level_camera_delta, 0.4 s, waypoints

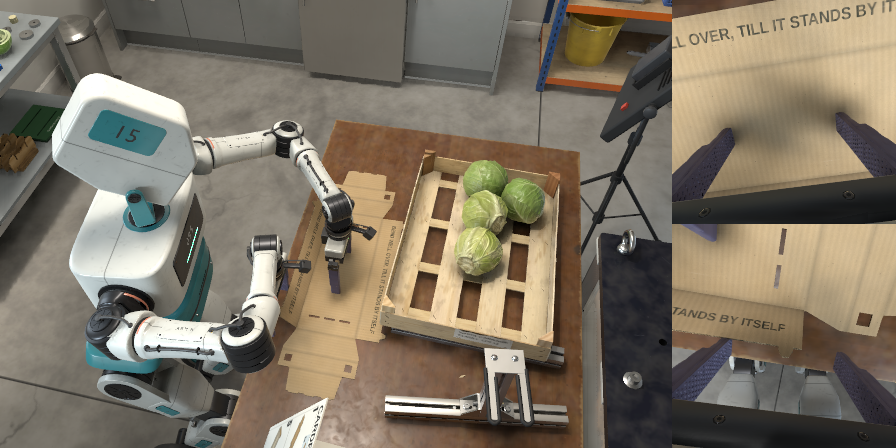R -198 1360 822, -1 100 0, -20 -1 -98, 128. L -34 1396 967, 1 100 0, -23 0 -97, 128. Base. Camera 2170, -3 78 63, 100 4 0

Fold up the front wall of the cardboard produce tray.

R517497497500502499501 L498518501503500500501 B500500500
